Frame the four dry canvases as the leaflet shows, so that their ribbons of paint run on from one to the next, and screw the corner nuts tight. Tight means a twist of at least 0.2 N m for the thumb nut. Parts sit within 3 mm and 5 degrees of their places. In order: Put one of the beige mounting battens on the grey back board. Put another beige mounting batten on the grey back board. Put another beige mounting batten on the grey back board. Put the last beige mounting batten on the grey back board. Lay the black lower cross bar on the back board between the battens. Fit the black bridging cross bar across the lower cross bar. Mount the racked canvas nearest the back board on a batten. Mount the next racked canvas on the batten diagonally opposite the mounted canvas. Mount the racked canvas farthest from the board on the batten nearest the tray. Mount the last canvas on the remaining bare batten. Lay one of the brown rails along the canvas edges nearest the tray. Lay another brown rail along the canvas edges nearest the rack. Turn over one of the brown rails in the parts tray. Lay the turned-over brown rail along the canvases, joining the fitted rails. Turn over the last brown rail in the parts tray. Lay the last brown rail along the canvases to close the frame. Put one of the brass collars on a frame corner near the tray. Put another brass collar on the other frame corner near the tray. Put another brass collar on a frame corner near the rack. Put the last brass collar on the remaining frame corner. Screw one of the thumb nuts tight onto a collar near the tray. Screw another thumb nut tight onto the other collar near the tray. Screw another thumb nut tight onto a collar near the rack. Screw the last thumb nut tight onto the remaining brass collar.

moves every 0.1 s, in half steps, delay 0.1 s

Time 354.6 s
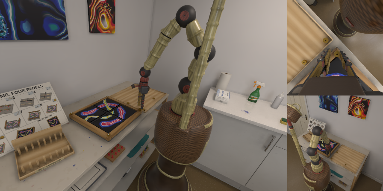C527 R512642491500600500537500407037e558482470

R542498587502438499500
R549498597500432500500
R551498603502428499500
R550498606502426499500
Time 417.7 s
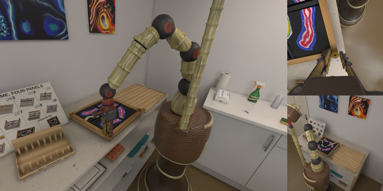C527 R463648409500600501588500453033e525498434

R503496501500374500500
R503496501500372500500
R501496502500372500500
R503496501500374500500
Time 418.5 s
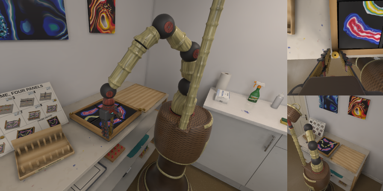C527 R463648409499600500541500591033e526497434

R503496501500374500500
R501498502500374500500
R503498501501372502500
R503496501501372502500
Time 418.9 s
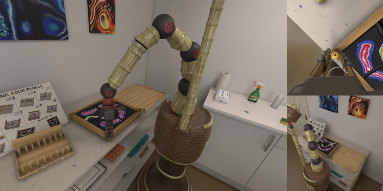C527 R463648409500600499446501584033e525498434

R504496499501374502500
R503496501500374500500
R503496501500372500500
R501496502501372502500
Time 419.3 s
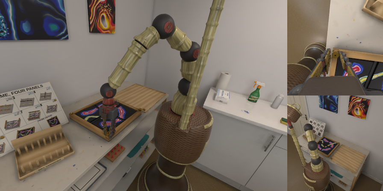C527 R463648409501600499401501513033e525498434

R503496501501374502500
R503496501501374502500
R503496501500374500500
R504498502500372500480
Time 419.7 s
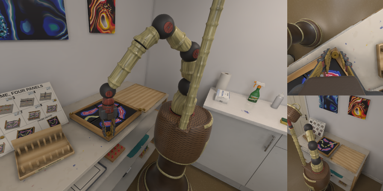C527 R463648409501600500427500432033e525498434

R503498501500372500500
R503498501501382502500
R503496501501422502500
R503496501500476500500
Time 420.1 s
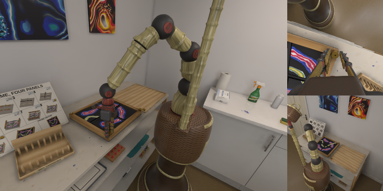C527 R463648409501600500501500400030e525498434

R503496501500542500500
R503496501500594500500
R503496501498622501500
R504496502498628501500
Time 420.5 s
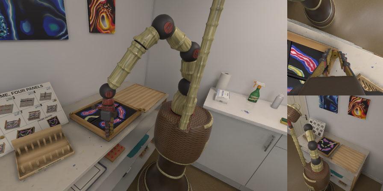C527 R463648409501600500467501406024e525498434

R504496502500628500500
R504496502500626500500
R504496502499626498500
R504496502497626499500
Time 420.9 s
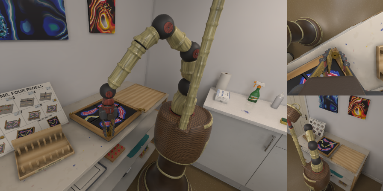C527 R463648409500600500410500455024e525498434

R504496502498628501500
R504496502500628500500
R504496502500628500500
R506496501499626498500
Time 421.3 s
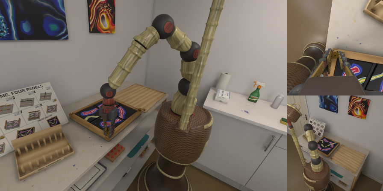C527 R463649409500600499414500550024e525498434

R506496501499626498500
R506496501499626498500
R504496499497628499500
R504496499497628499500
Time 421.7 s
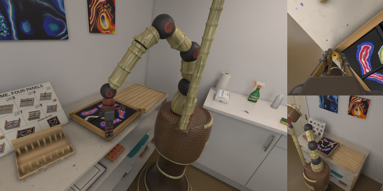C527 R463649409499600500472500596024e525498434

R504496499497626499500
R504496499498626501500
R503496501498626501500
R503496501498628501500
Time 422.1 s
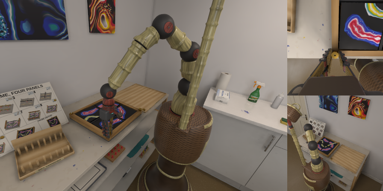C527 R463649410499600501565500576024e525498434

R503496501498628501500
R503496501498628501500
R503496501498626501500
R503496501498626501515
